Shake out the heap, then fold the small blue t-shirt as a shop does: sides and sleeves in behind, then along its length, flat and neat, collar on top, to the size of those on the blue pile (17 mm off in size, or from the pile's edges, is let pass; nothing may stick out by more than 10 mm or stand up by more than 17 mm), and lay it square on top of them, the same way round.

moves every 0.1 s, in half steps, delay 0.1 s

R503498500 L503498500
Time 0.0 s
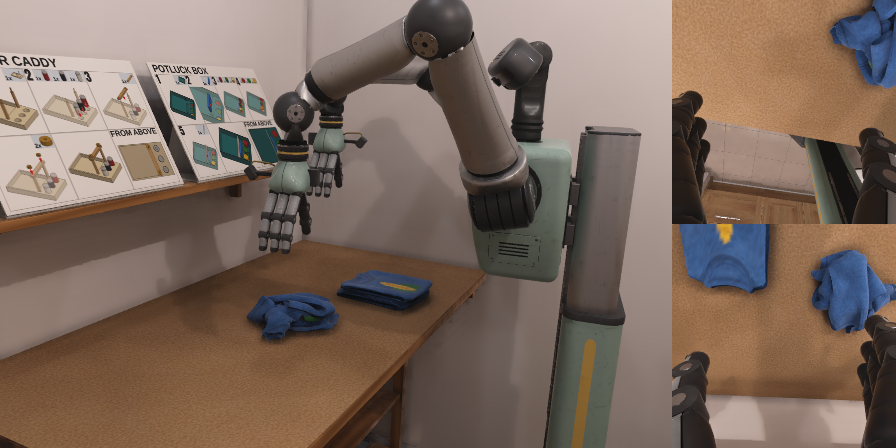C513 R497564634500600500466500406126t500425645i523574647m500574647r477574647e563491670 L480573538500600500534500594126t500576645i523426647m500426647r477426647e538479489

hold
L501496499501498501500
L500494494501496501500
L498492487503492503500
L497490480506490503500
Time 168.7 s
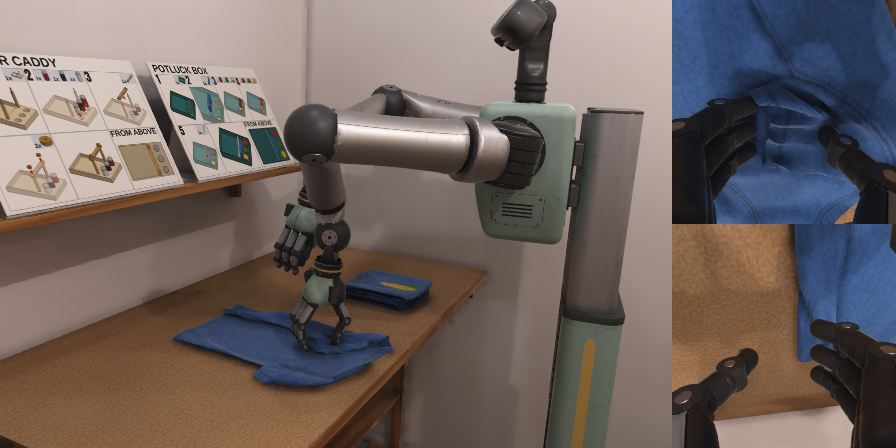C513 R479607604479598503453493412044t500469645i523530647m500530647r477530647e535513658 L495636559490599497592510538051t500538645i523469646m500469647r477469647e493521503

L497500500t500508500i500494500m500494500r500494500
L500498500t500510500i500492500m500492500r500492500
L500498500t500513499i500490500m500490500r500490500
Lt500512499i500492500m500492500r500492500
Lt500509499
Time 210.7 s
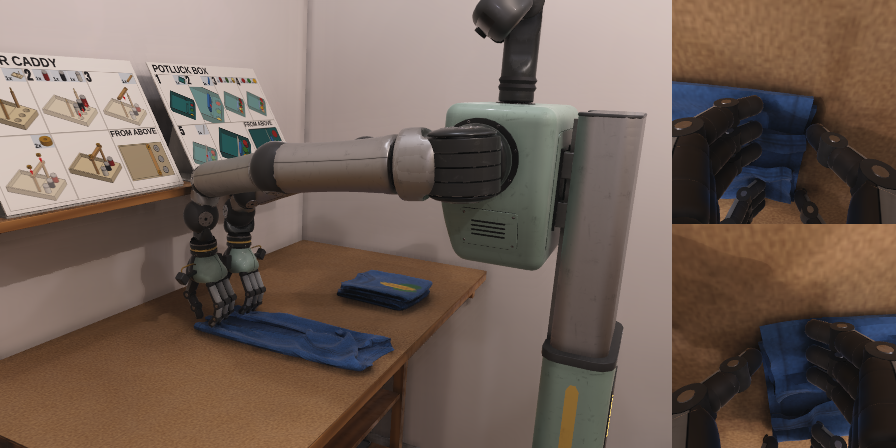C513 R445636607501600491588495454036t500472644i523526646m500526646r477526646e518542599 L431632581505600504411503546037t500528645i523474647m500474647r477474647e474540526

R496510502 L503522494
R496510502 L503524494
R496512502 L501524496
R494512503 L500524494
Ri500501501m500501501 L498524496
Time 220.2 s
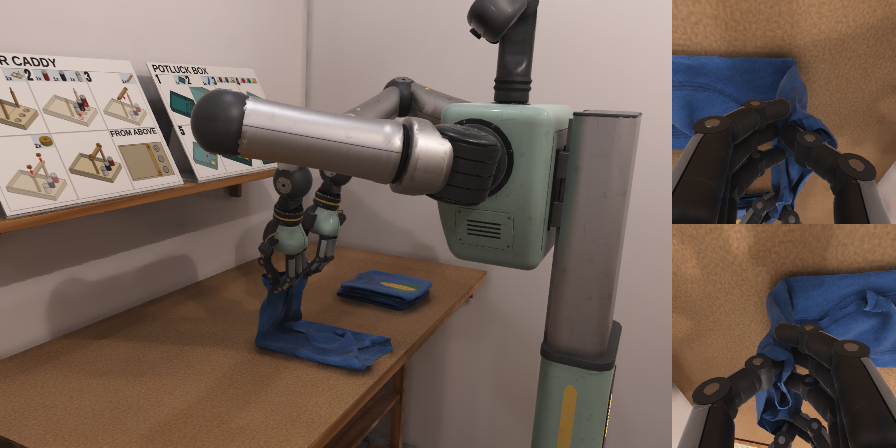C513 R488603584475597498585521452000t500493643i523502644m500511647r477502644e542507644 L474604557488597522412479543000t500506642i523496644m500489647r477496644e462516475

R544506476 L543508477499502499500
R544510476 L543512477
R543512477 L543514477
R543516477 L542516479
R539518479 L540516477
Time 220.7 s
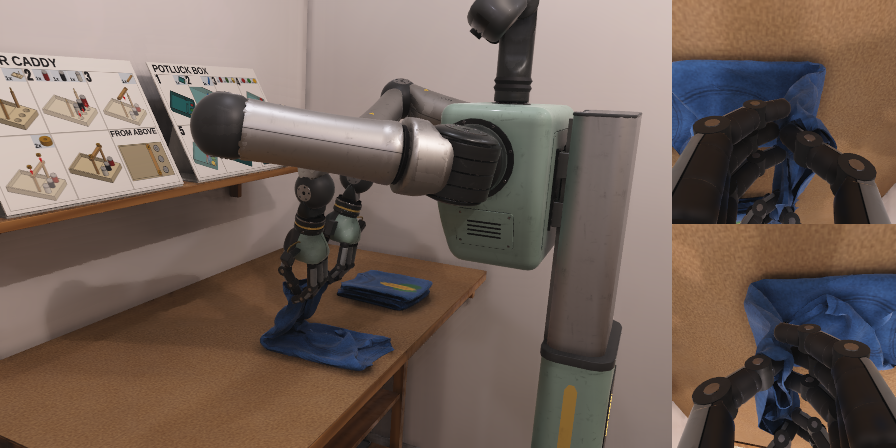C513 R498606579475597498585521452000t500493643i523502644m500511647r477502644e541509643 L484607552488597521412480543000t500506642i523496644m500489647r477496644e462517474

R538522480 L539520479501500501500
R539526482501500501500e485512489 L538526480
R539528482e482512484 L536530482
R536528482 L536530482500498503500
R536530482500500503500 L536532482
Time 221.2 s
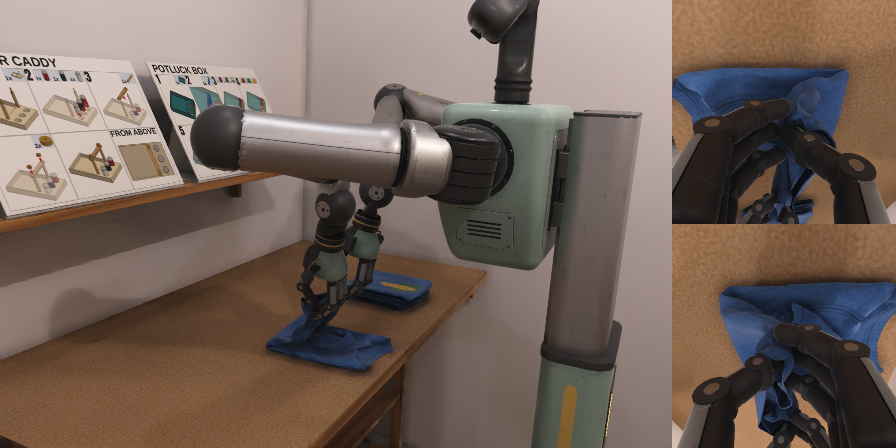C513 R510613573474597498585522452000t500493643i523502644m500511647r477502644e537512639 L495614546488597522412479543000t500506642i523496644m500489647r477496644e461521476

R535532483 L535532483500500503500e499512524
R532530483 L531530485e500500530
R529530486501500501500 L526526486501500501500e499500524
R527526489 L525524488
R521522492 L521522489
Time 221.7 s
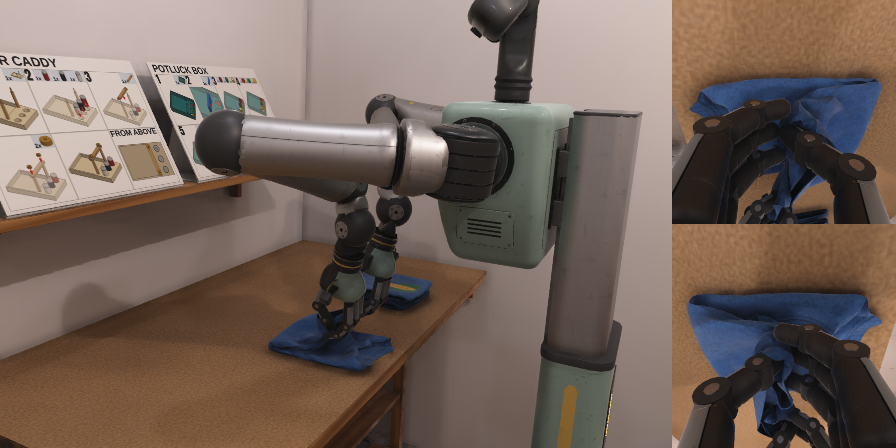C513 R518622569473596499584523452000t500493643i523502644m500511647r477502644e531518634 L503623542486596523412477542000t500506642i523496644m500489647r477496644e461524484

R513510495 L511510494
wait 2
L503498500
hold
R504500498 L504500498
R507504498501500499500 L507504498497500500500
R511508497500500494500 L511508497496500499500
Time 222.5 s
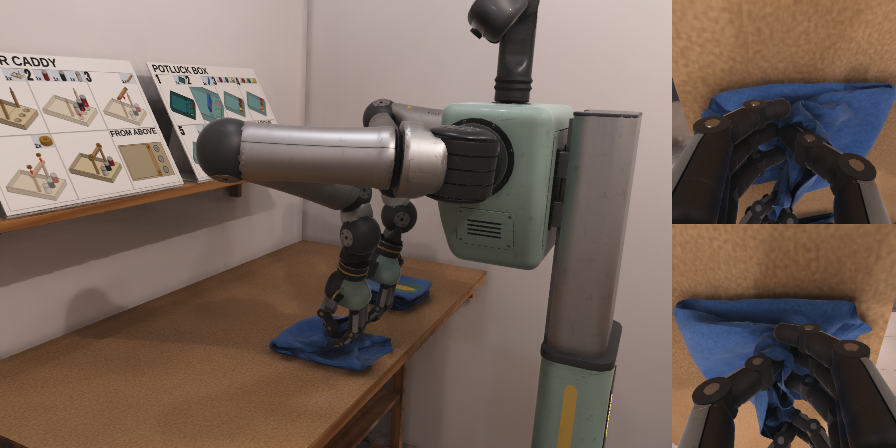C513 R520624568473596499584523452000t500493643i523502644m500511647r477502644e530521632 L505625540486596523412477542000t500506642i523496644m500489647r477496644e461527486

R514512494498500493500 L513512495494500497500
R515512492500498492500 L515512492493500496500
R517512491500498492500 L517512491493502493500
R517512491500500492500 L515512492493502493500
R515514492500500492500 L514512491494500495500
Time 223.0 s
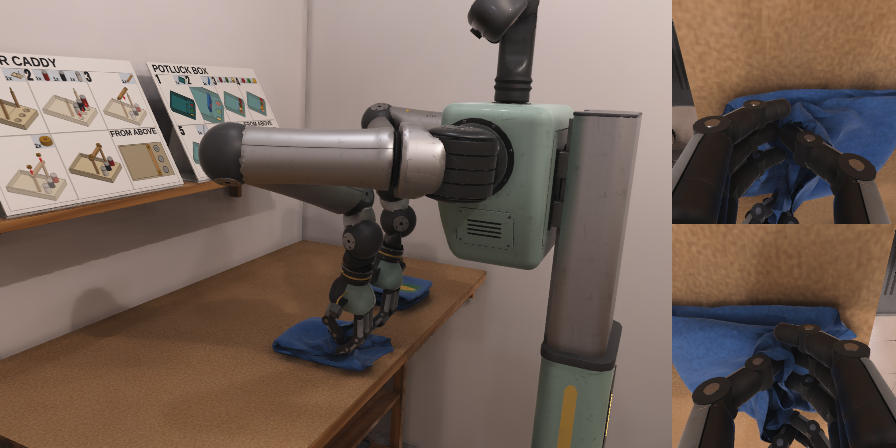C513 R523627566479598499586518452000t500493643i523502644m500511647r477502644e529524631 L508628539489598517412482544000t500506642i523496644m500489647r477496644e461529489

R511512494498498493500 L512510493496500496500
R508508497498498496500 L510508495496502496500
R507504498500500497500 L507506498
L504502498499500499500
hold
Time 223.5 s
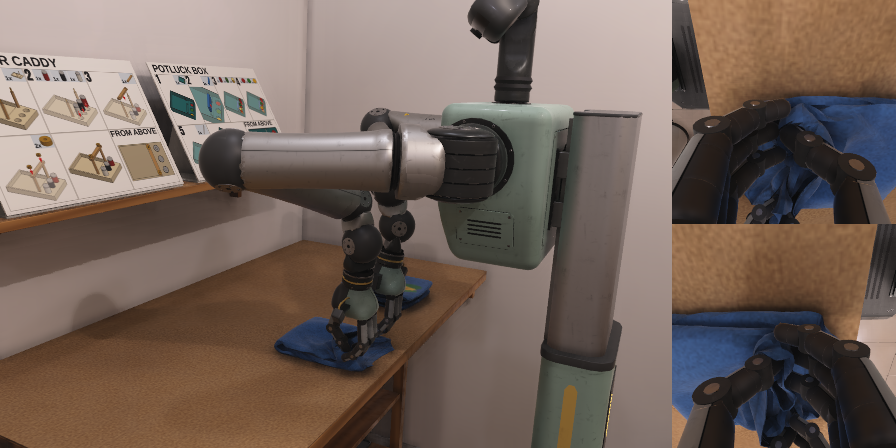C513 R526630565484599498587513453000t500493643i523502644m500511647r477502644e529527631 L511631537493599513412488546000t500506642i523496644m500489647r477496644e461531489

hold
hold
hold
R503498500499500499500t500508496m500490496 L503498500t500496499i500499501m500507498r500499501
Rt500503499i500503501m500494498r500503501 L504498498t500497499
R506498500499500499500t500496501i500509502m500499499r500508502 L506496500499500499500t500499500i500498501m500505499r500497501
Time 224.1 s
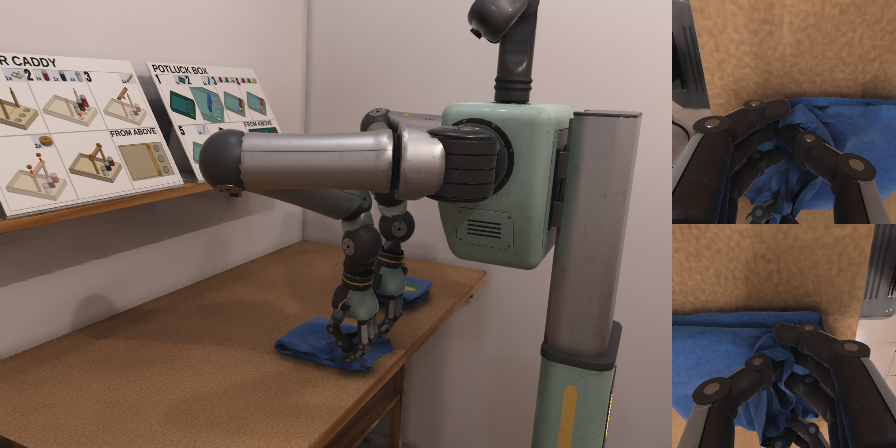C513 R526630565485599498587512453000t500493643i523502644m500511648r477502644e529527631 L511631537494599513412489545000t500506642i523496644m500489647r477496644e461532489

R507496498500500497500t500495501i500508502 L506496497497500497500t500503501i500496501m500502499r500496501
R507496496500500497500t500491502i500509502m500502499r500509502 L506496497t500509502i500491501m500498499r500491501
R507496496497500497500t500494501i500503501m500500499r500503501 L506496497500500497500t500507502i500495501m500500499r500496501
Rt500494501i500505501m500504500r500505501 L507498498500500497500t500508502i500494501m500496500r500494501
R506498500499500499500t500498500i500502500m500502500r500502500 L507498498499500499500t500504501i500498501m500498501r500497501
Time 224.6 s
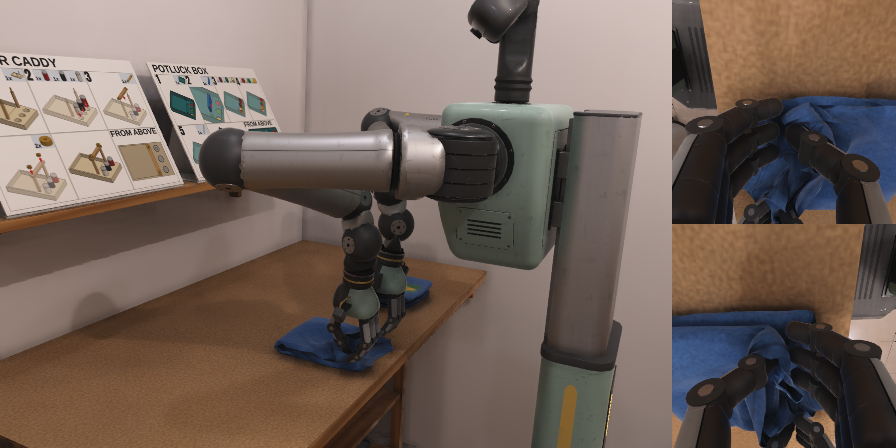C513 R527630564488599496588509453008t500486645i523511646m500512647r477511647e529527632 L512631536496599512411491546005t500511644i523489646m500488646r477489646e461531488

R507498498500500497500t500496500i500505500m500505500r500505500 L507496498499500499500t500506500i500495500m500495500r500495500
R507496498t500499500i500502500m500501500r500502500 L507496498499500499500t500502500i500498500m500499500r500498500
R506496497499500499500t500496500i500504500m500504500r500504500 L508496497497500497500t500504500i500496500m500496500r500496500
R507498496t500499500i500501500m500501500r500501500 L508496497t500502500i500498500m500498500r500498500
R508498497499498499500t500496500i500505500m500505500r500505500 L506496497500500497500t500505500i500495500m500495500r500495500
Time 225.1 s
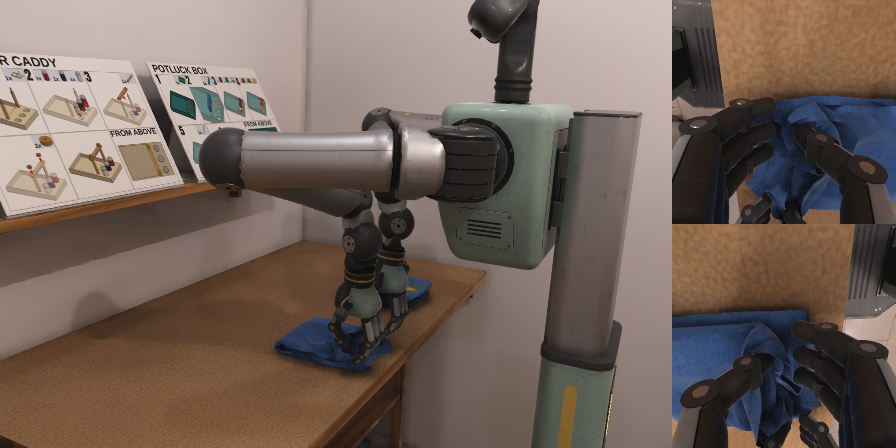C513 R528629564489599495588507453015t500482645i523516647m500516647r477516647e530526632 L513630536498599510411493546015t500517645i523484646m500485646r477484647e461531489

R508496497500498497500t500499500i500501500m500501500r500501500 L507496496t500502500i500499500m500499500r500499500
R510494495498500496500t500496500i500504500m500504500r500504500 L508494494499502499500t500504500i500496500m500496500r500496500
R511492494498500496500t500499500i500501500m500501500r500501500 L511492494497502497500t500502500i500498500m500498500r500498500
R515486495497500494500t500496500i500504500m500504500r500504500 L514488494497500494500t500505500i500495500m500495500r500495500
R515482495497500494500t500499500i500501500m500501500r500501500 L514484491497500494500t500502500i500499500m500499500r500499500
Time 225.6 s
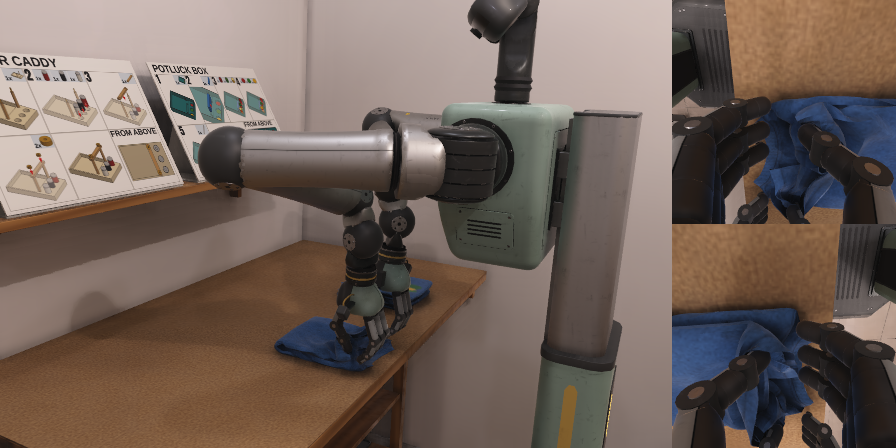C513 R530629563492600494588504453022t500479645i523519647m500519647r477519647e530526632 L515629535500600509412495547023t500521645i523480646m500481646r477480647e461530488

R514484497t500496500i500504500m500504500r500504500 L514484491497500494500t500504500i500496500m500496500r500496500
R511488497499500499500t500494500i500506500m500506500r500506500 L511486494t500505500i500495500m500495500r500495500
R506492497499500499500
hold
hold
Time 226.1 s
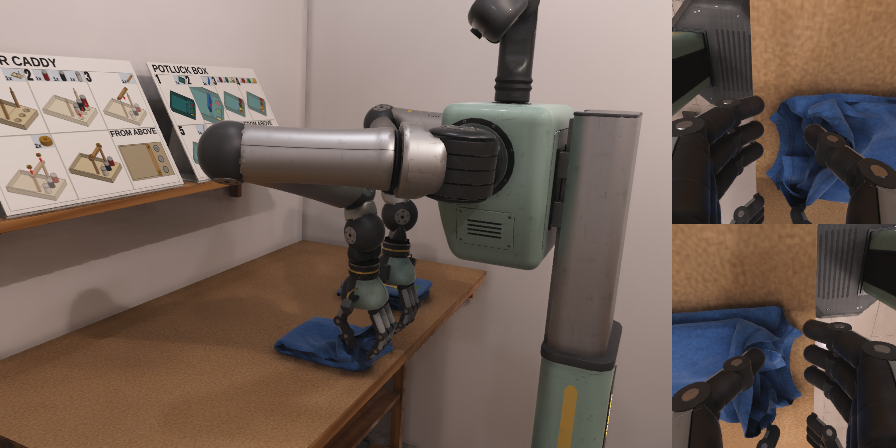C513 R533625562495600492588500453034t500474645i523525647m500526647r477525647e530524634 L518626533504600507411500546035t500527645i523474646m500474647r477474647e461528487

R503500500
hold
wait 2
R503498500 L501498499
R503488500e500484500 L501488499e501486499
R501472499e500468500 L503472500e500468500
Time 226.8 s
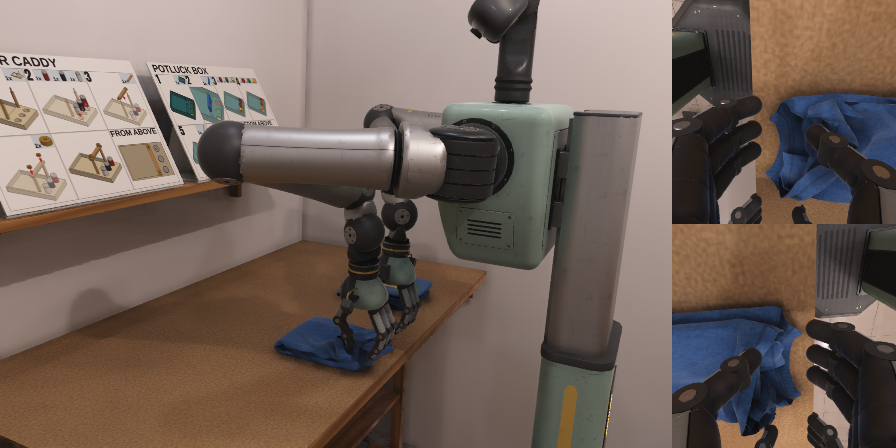C513 R533625562496600492588500453038t500472645i523527647m500527647r477527647e530524634 L518626533504600507411500546037t500528645i523473646m500473647r477473647e461528487

R501458499e501458501 L503458500e499456499
R503450500e503452503 L503450500e500452497
R503450500e504454504 L503450500e498452496
R503458500e503462503 L503456500e498460496
R503462500e502464504 L503462500e500464497
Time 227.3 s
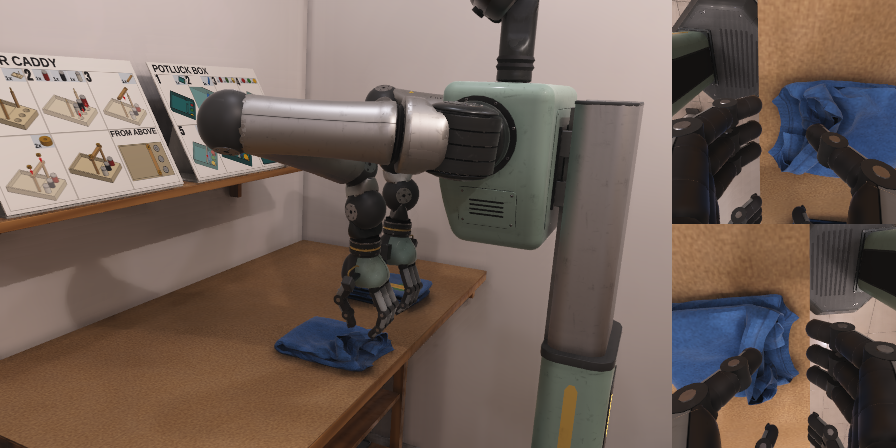C513 R533614562496600492588500453038t500472645i523527647m500527647r477527647e531513633 L518615533504600507411500546038t500528645i523473646m500473647r477473647e461517487

R501466499e500466503 L503468500e499468499
R501480499e500478503 L503480500
hold
hold
hold
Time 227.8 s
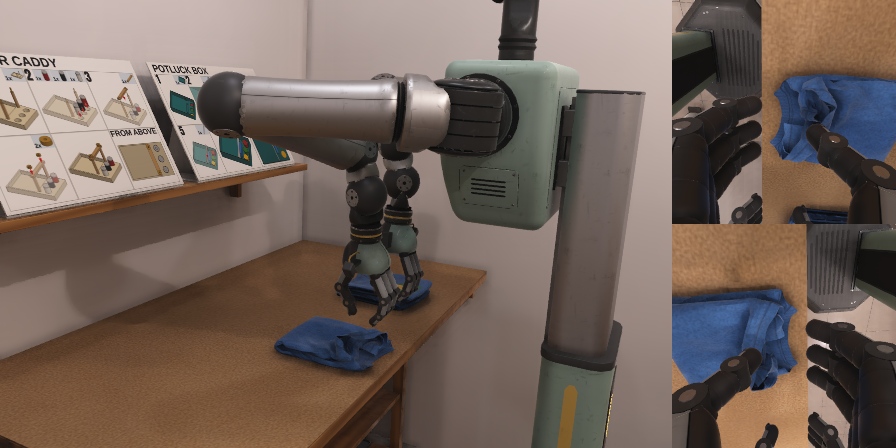C513 R533608562496600492588500453038t500472645i523527647m500527647r477527647e530506633 L518608533504600507411500546038t500528645i523473646m500473647r477473647e461510488

hold
R499498501t500501500i500499500m500499500r500499500 L499498501t500499500r500501500
R486500506499500499500 L486500509499500499500i500501500m500501500
R469502512t500503500i500498500m500498500r500497500 L472500518500500497500t500498500m500502500r500502500
R452506519497498497500m500499500r500498500 L457504528500500497500m500501500r500501500
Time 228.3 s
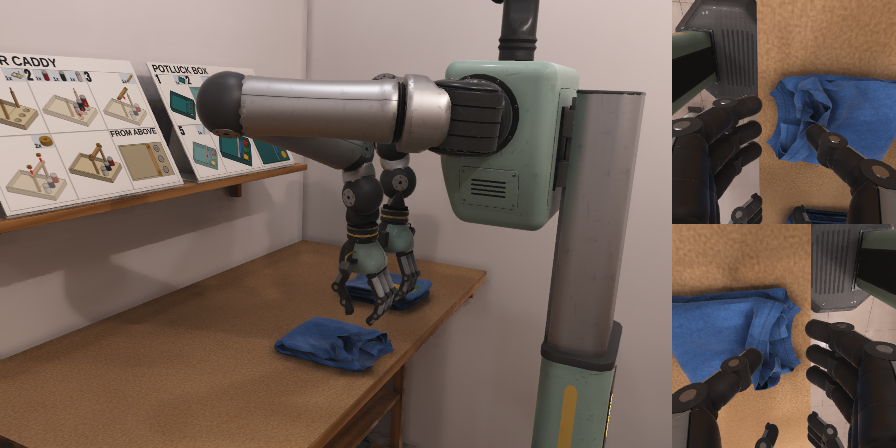C513 R531608563496600492588499453036t500472645i523526647m500526647r477526647e531506634 L515609534505600507411501546037t500528645i523473646m500473647r477474647e461510487

R443508523497498497500t500506498i500497499m500497499r500496499 L447508536500500494500t500495499i500502500m500502500r500503500
R443510523496500496500t500503500i500497500m500497500r500497500 L447512536500502494500t500498500i500501500r500502500
R444514522t500502500i500499500m500499500r500499500 L453514533498502496500t500496500i500504500m500505500r500505500
R451520520496500499500t500505499i500498500m500498500r500497500 L460518528500500497500t500496500i500504500m500505500r500505500e500506503
R461522518496500499500t500502500i500498500m500498500 L465522525501500496500t500495500i500505500m500505500r500505500e500508503
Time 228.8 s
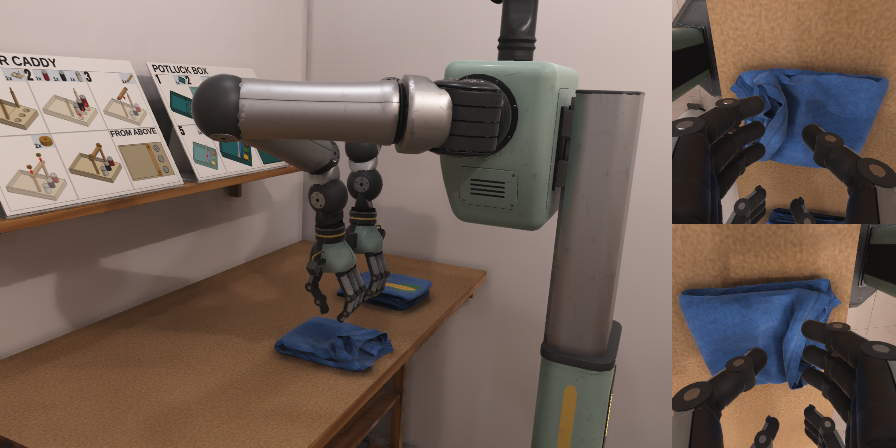C513 R517611568499599489589495454029t500477645i523523647m500524646r477523647e535508639 L503611542509599506412505547031t500525645i523475646m500476647r477477647e460511481

R472524512497500497500t500504500i500495500m500495500r500495500 L475524518500500494500t500495500i500504500m500505500r500505500
R479526508497498497500t500504501r500495500 L482528513500500494500t500495500i500504500m500505500r500505500
R487528505496498496500i500495500m500495500r500495500 L490528507498500496500i500504500
R497530503496500496500t500503500i500496500m500495500 L497530503498500496500t500499500i500501500m500501500r500501500
R501536501497500497500t500504499i500498500m500498500 L500538500498500496500t500495498i500502499m500502499r500503499
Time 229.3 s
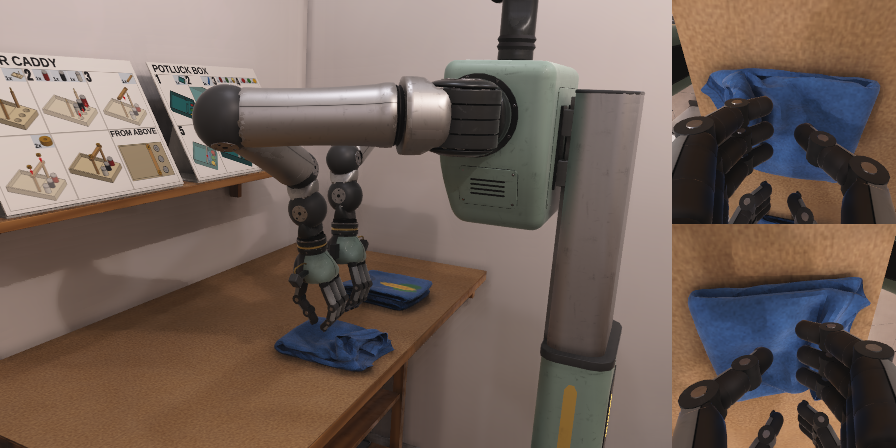C513 R509618571503599485589491455020t500481645i523518647m500519646r477517647e535513640 L496619547514599505412510547017t500518645i523482646m500484647r477484647e461515483

R501542501497500497500t500501500e496524493 L500544500498502496500t500499500i500501500m500501500r500501500
R500546500498500496500i500499500m500499500 L501548501498502496500t500499500
R500546500498500496500 L503548500498500496500t500497499i500502500m500502500r500502499
R500538500497500497500 L501538499t500500501i500502500m500501500r500499500
R501528501i500499500m500499500 L501526499499500499500r500499500
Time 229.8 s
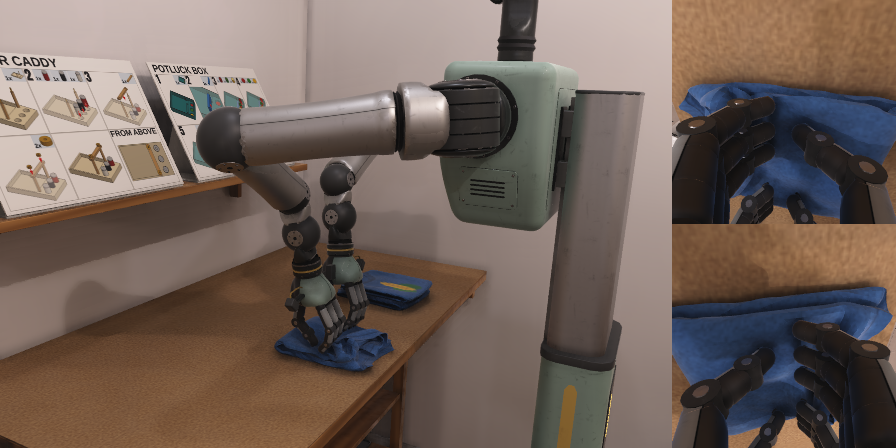C513 R508631571507598483588485455015t500483645i523516646m500516646r477515647e534520638 L496632547519598503413515548012t500515644i523484646m500485646r477486646e461523485

L501512501t500502501m500499500
R503502500500500500500 L503504500
hold
Li500500501
Lt500502501
hold
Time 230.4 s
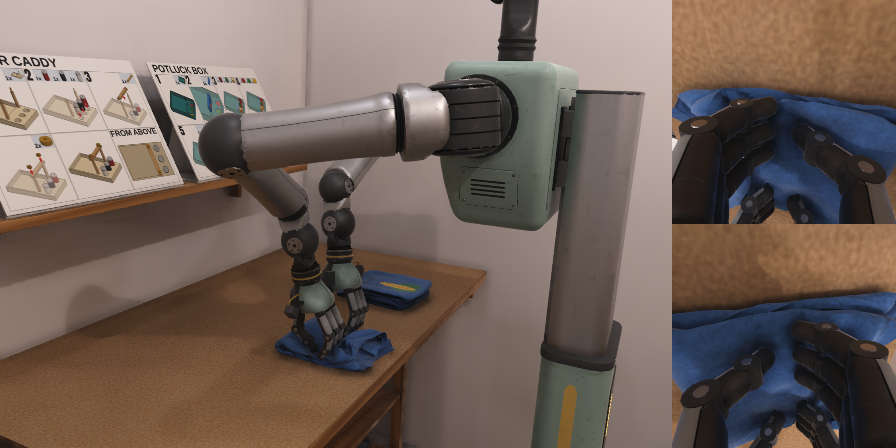C513 R508633571508598482588485455014t500483645i523515646m500515646r477515647e534523638 L496635547519598503413516548013t500515645i523485647m500485646r477485646e462525485

hold
R504500498t500499500i500502500m500502500r500501500 L504500498t500504500i500498500m500499500r500498500
R506502497t500498500r500502500 L506500497t500505500i500497500
R507502496501500501500t500494500i500506500m500505500r500505500 L507500496501500501500t500509500i500493500m500495500r500495500
R510500495t500497500i500503500m500502500r500502500 L508498497t500506501i500496500m500498500r500498500
R511498494500500503500t500494500i500506501m500504501r500504500 L510498495502500504500t500509501i500493500m500495500r500496500
R510500495500500503500m500502500r500502500 L510500495
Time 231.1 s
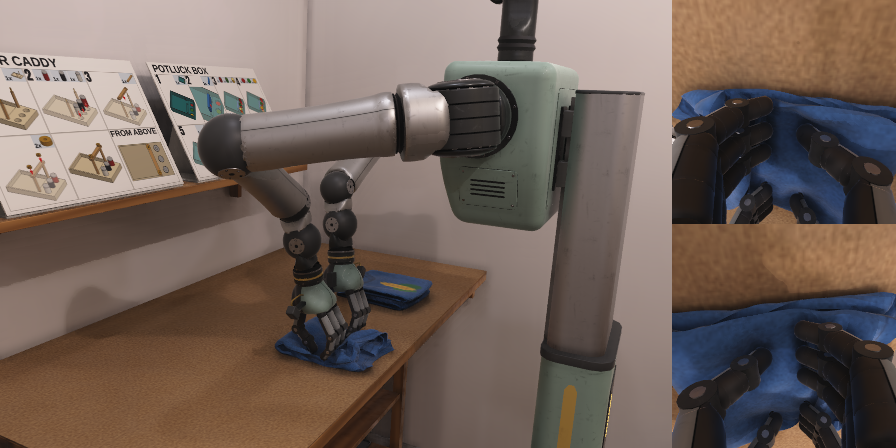C513 R509634571507598483588486455020t500480645i523518646m500518646r477518647e534523638 L497635546519598503413515548020t500520644i523481647m500482646r477482646e462525485

R510500495502500504500t500492499i500507500m500505500r500505500 L510502495t500511500i500492500m500494500r500494500
R510500495t500495500i500503500m500502500r500502500 L508502497501498501500t500508501i500496501m500497501r500496501
R510500495501500501500t500493500i500506500m500505500r500505500 L508500497503498503500t500510500i500496500m500495500r500494500e500496500
R510500495501500501500t500495500i500505500 L508500497t500509501i500498500m500496500r500496500
R510500495500500503500t500492500i500509500m500507500r500506500 L508500497500500503500t500511501i500496500m500493500r500493500
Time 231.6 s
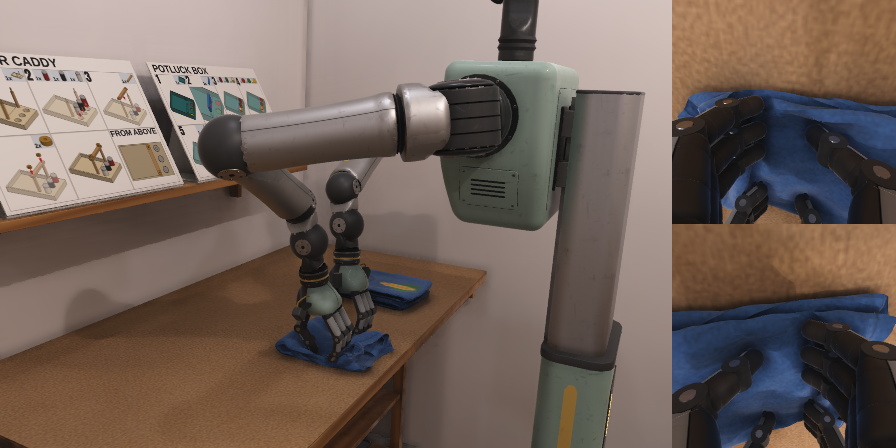C513 R511634569505599484589488455032t500473645i523523646m500522646r477522647e534523638 L499635545516599505413512547034t500528644i523474647m500477647r477477647e462525484

R510500495500502503500t500495500i500504500m500504500r500503500 L510502495500500503500t500508501i500497500m500496500r500496500
R508500497501502501500t500493500i500505500m500506500r500506500 L510502495t500510500i500494500m500494500r500494500
R510500495501500501500t500494500i500502500 L510500495501500501500i500496500m500496500r500497500
R510502495t500492500i500505500m500507500r500507500 L510500495501500501500t500511500i500494500m500493500r500494500
R508502497501500501500t500494500i500503500m500504500r500504500 L508502497t500508500m500496500r500496500
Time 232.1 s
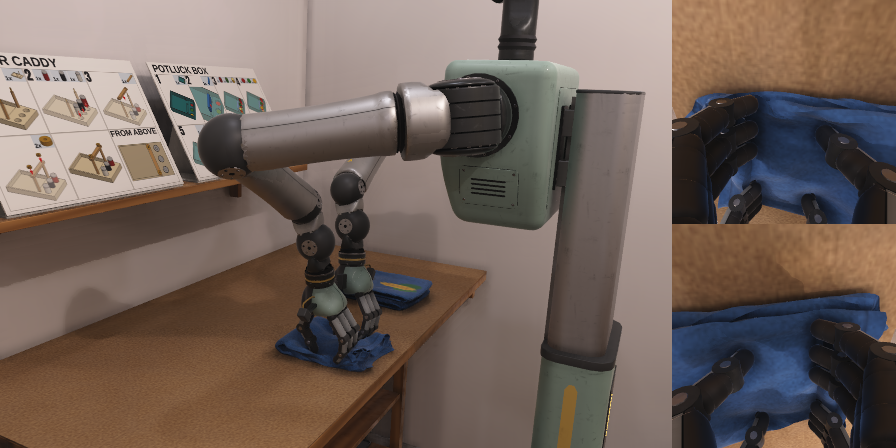C513 R513634568503599485589491454048t500464644i523531646m500530647r477530647e535524638 L501635544514599506412510547050t500537645i523469647m500469646r477469646e462525484

R508500497501500501500t500493500i500506500m500506500r500506500 L508502497500500503500t500509500i500493500m500494500r500494500
R510500495500500503500i500504500m500504500r500504500 L508500497i500495500
R510500495500500503500t500492500i500507500m500506500r500506500 L508500497501500501500t500510500i500492500m500493500r500493500
R510500495501500501500t500495500m500504500r500504500 L508500497t500507500m500496500r500496500
R510500495501500501500t500493500i500509501m500506500r500506500 L510500495501500501500t500509500i500493500m500494500r500493500
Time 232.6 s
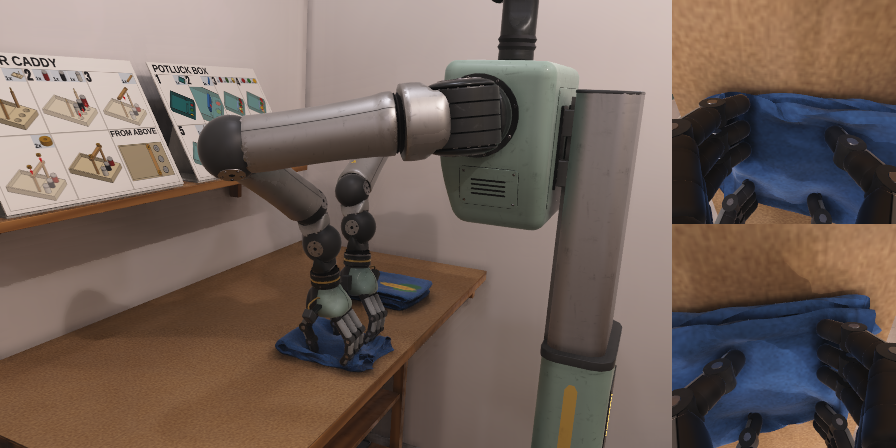C513 R515634567501599485589493454061t500457644i523535646m500536646r477536647e535525638 L503635544512599507412508547063t500544644i523463646m500463646r477464646e462526484

R510500495t500496500m500504500r500503500 L510502495t500506500i500496500m500494500r500494500
R511500497501500501500t500493500i500510500m500506500r500506500 L510500495t500508499i500493500m500492500r500491500
R510500495t500496500m500503500r500504500 L510500495500500503500t500505500i500496500m500495500r500495500
R510500495t500494500m500506500r500506500 L510500495t500507500i500495500m500493500r500494500
R510498495t500497500i500501500m500504500r500503500 L510500495t500504500i500498500m500496500r500498500
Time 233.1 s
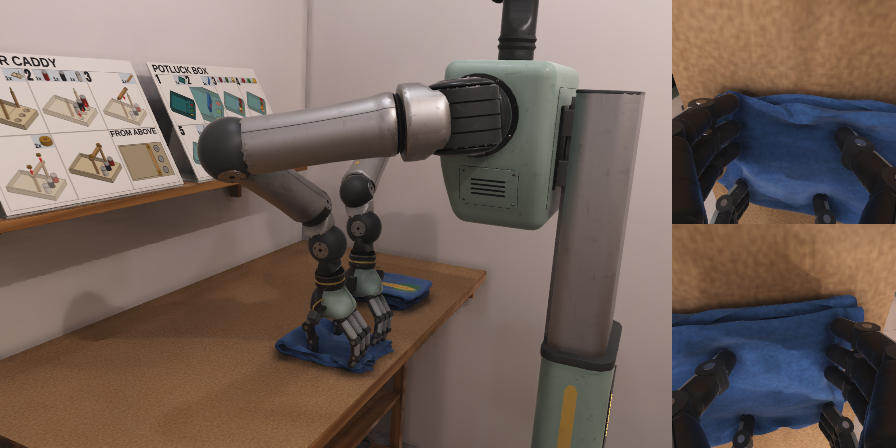C513 R517634566499599487589494454076t500449644i523546647m500543647r477543647e534525637 L505635543511599508412506547079t500552644i523455647m500455646r477455646e462527483

R510498495499502501500t500495500i500502500m500506500r500506500 L508500497t500506500i500495500m500495500r500495500
R508498497t500498500i500501500m500503500r500503500 L508500497t500502500i500498500m500499500r500498500
R508500497501500501500t500496500i500504500m500505500r500505500 L510500495t500504500i500495500m500496500r500495500
R508500497t500500501i500501500m500501500r500501500 L510500495500498500500t500500501i500498500m500499500r500499500
R510498495t500498500i500504500m500504500r500504500 L510500495t500502500i500494500m500496500r500496500
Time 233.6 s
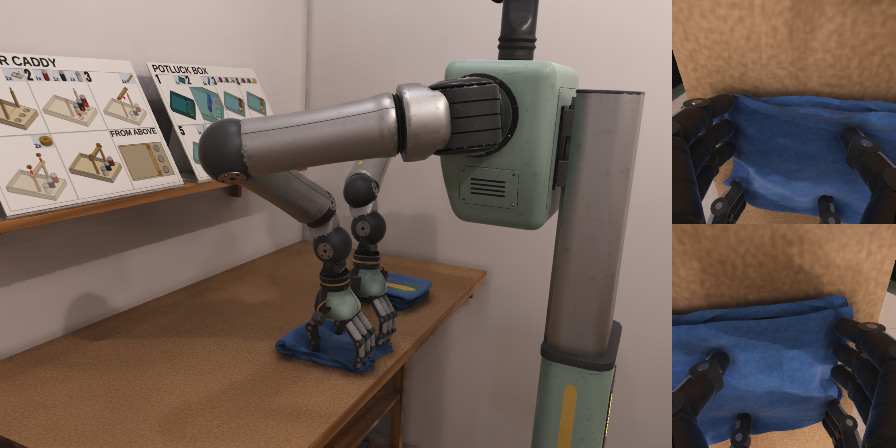C513 R519634565498599487589495454089t500443644i523550647m500550647r477550647e534525637 L507635542510599508412505547091t500559644i523451647m500450646r477449647e462527483

R508498497t500501500i500501500m500501500r500502500 L508500497t500498500i500497500m500499500r500499500
R507500496t500498500i500504500m500505500r500505500 L508500497t500501500i500495500m500496500r500496500
R506500497t500495500i500507500m500507500r500507500 Lt500504500i500494500m500493500r500493500
Rt500491500i500510500m500510500r500510500 L504500498t500508500i500491500m500490500r500490500
Rt500487499i500511500m500511500r500511500 Lt500511499i500489500m500489500r500489500
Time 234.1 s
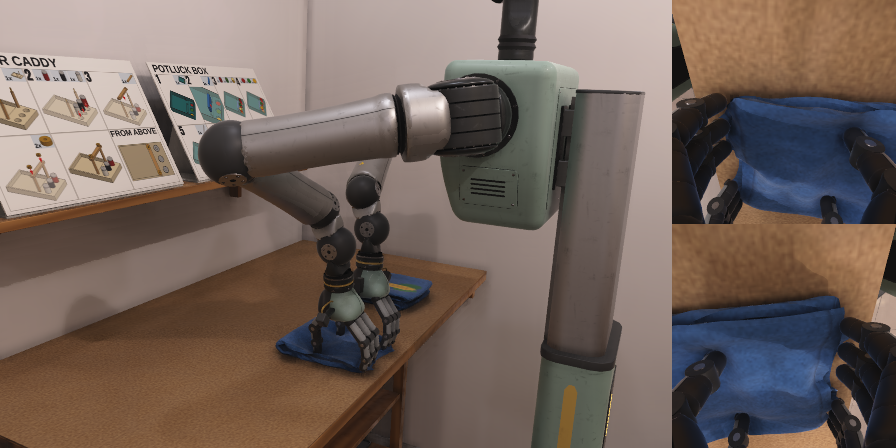C513 R521634564498599487589496454098t500440644i523555647m500555647r477555647e534526636 L508635541510599508412505547100t500562644i523444647m500445647r477444647e462528483

Rt500485498i500511500m500511500r500511500 Lt500513498i500489500m500489500r500489500
Ri500508500m500508500r500508500 Lt500510499m500492500
Rt500495500 Lt500505500
Rt500501501 Lt500500501i500499500
Rt500503502 Lt500498501
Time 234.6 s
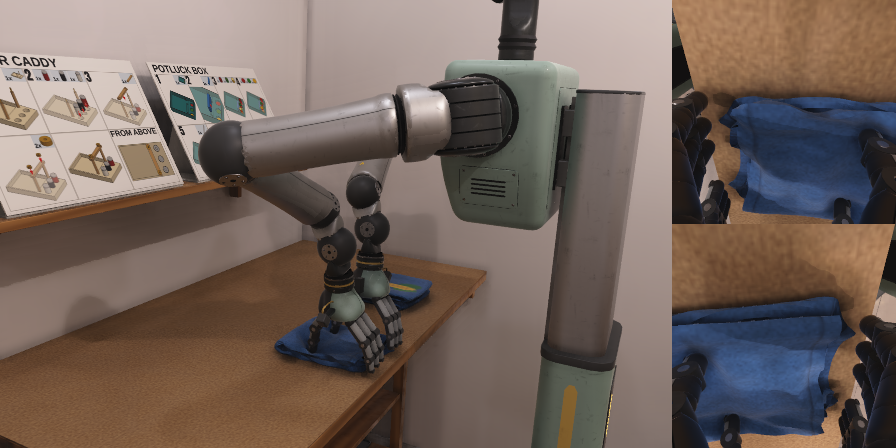C513 R521634564498599487589496454126t500424643i523570647m500570647r477570647e534526637 L508635541510599508412505547126t500574644i523430647m500430647r477430647e462528483

Rt500503502 Lt500498501
Rt500503502 Lt500498502
Rt500503501 Lt500497502
Rt500503501
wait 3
Lt500498500
R503494500501500501500t500502500 L503496500500500503500
R503486500504500504500t500504501i500498500m500498500r500499500 L501486499502500507500t500496501i500502501m500502501r500502501
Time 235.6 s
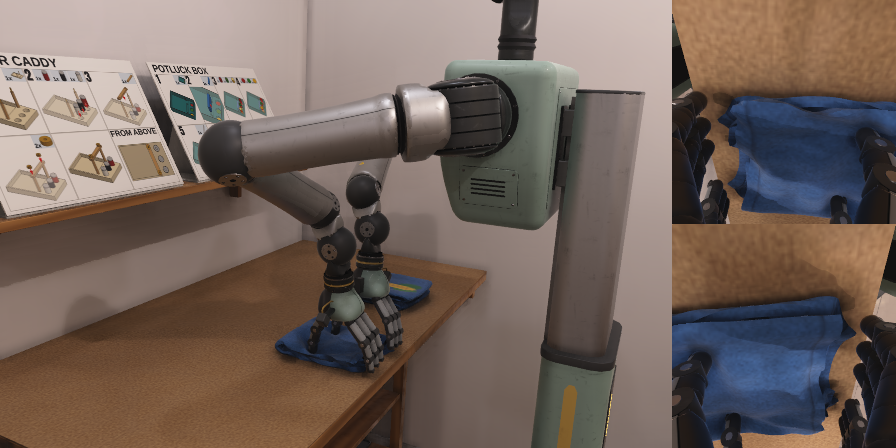C513 R521634564498599487589496454125t500427645i523570647m500570647r477570647e534526637 L508635541509599508412504547125t500572645i523430647m500429647r477430647e462528483

R503480500507502507500t500501500i500499500m500499500 L503480497502500510500t500499500i500501500m500501500r500501500
R504480498510502510500t500503500i500496500m500496500r500496500 L503478497500500511500t500497500i500504500m500504500r500504500
R504484498510500507500t500504500i500496500m500496500 L504484496499500510500t500497499m500507499
R507490498i500496500m500496500r500496500 L506492497t500497499i500504499m500504499r500504499
R507496498t500505499i500494499m500495499r500495499 L507498496499500501500t500495500i500506500m500505500r500506500
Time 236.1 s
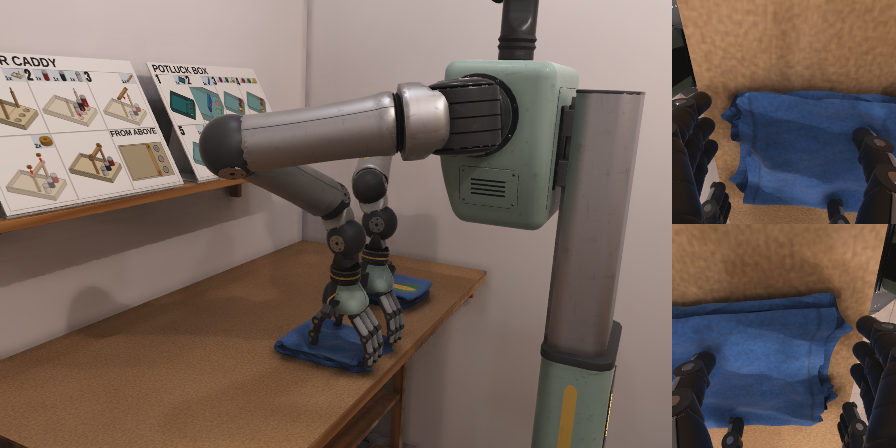C513 R521630564492600494588504453117t500431646i523566647m500566647r477567647e531523633 L508631540501600509412496546116t500568645i523434647m500434647r477434647e462525486

R510498498501500499500t500508499i500496499r500492499 L510498495499500501500t500492500i500504500m500505500r500504500
R514500497t500509500i500494500m500494500r500490500 L514498494499500501500t500490500i500506500m500508500r500506500
R518500495503500500500t500508500i500494500m500495500r500495500e493498490 L517498491499500501500t500491500i500508500m500505500r500508500
R521500495t500507500i500492500m500492500r500495500e493496490 L517496491t500493500i500510500m500506500r500510500
R520498494501500499500t500507500i500490500m500491500r500495500 L517496491497500500500t500494500i500511500m500505500r500510500
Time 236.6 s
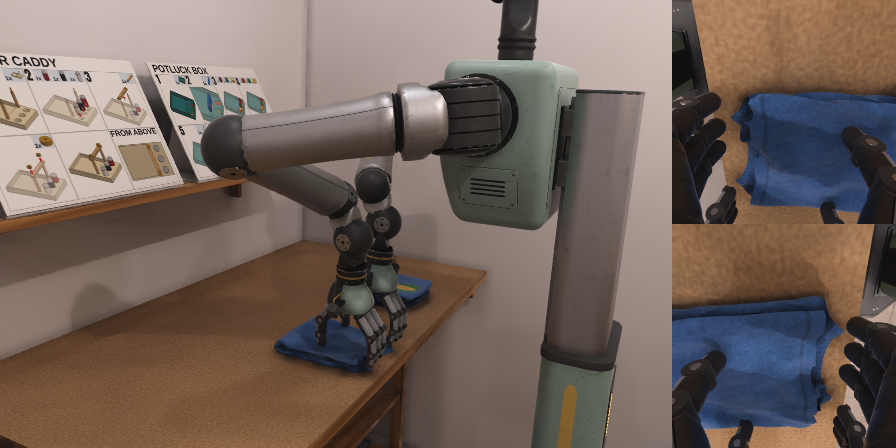C513 R524630564493600496588504453099t500441645i523558647m500558647r477556647e530523631 L511630538500600508412496546097t500558645i523442647m500443646r477442647e462526488

R518498495t500507500i500489500m500489500r500492500 L517498491t500494500i500511500m500508500r500511500
R518498495501500499500t500507500i500494500m500495500r500491500 L518500492499500501500t500494499i500505500m500510500r500505500
R518498495t500507500i500495500m500494500r500489500 L518500492497500503500t500493499i500505500m500511500r500505500
R520498494t500507499i500495500m500495500r500495500 L518498492t500493500i500505500m500505500r500505500
R518500495503500500500t500507499i500492500m500492500r500495500 L515498492t500492500i500508500m500505500r500508500
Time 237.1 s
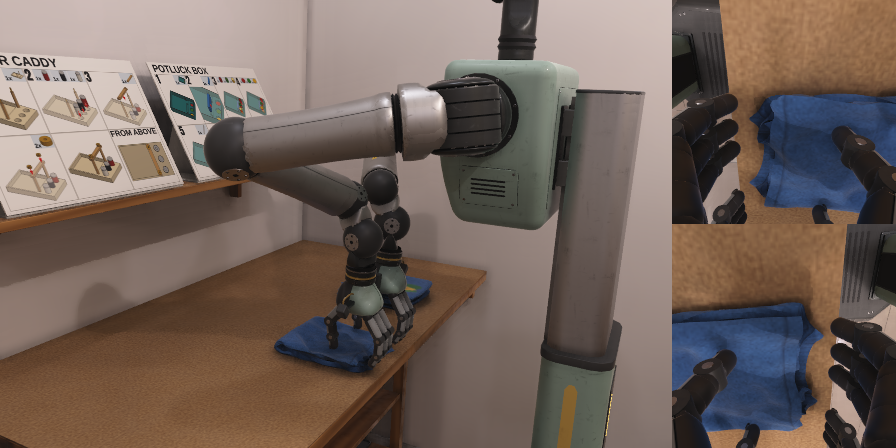C513 R529629562494600497588504453079t500450645i523546646m500547646r477545647e528523629 L515630536499600506412496546077t500550645i523454647m500455646r477454647e463527492

R515500495t500508500i500490500m500490500r500495500 L512500493499500501500t500492500i500505500m500505500r500510500
R511500497t500508500i500488500m500489500r500492500 L511500494t500492500i500506500m500508500r500511500
R508500500501500499500t500509500i500495500m500495500r500490500 L508500497t500491500i500505500m500510500r500505500
R507506501t500510500i500495500m500495500r500495500 L506508500t500490500i500505500m500505500r500505500e503500508
R506518500t500505500i500496500m500495500r500495500 L504520498t500495500i500505500m500505500r500504500e504506507
